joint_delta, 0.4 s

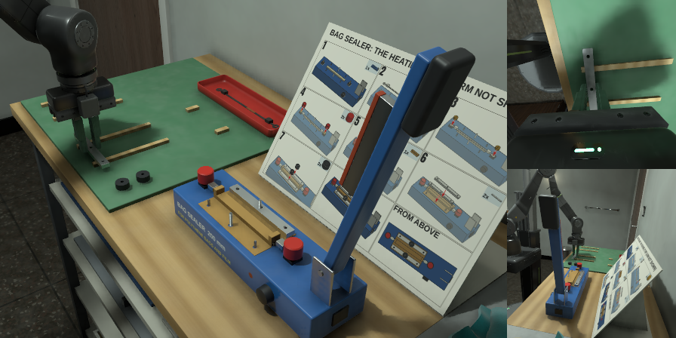R joints -120 42 99 0 39 117, -107 411 33, 0 0 -100, -5 100 0, 15. Torso joints 472. Base. Camera 816 198 571, -70 45 -55, 53 85 1

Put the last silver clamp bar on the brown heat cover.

R503438485500576497485
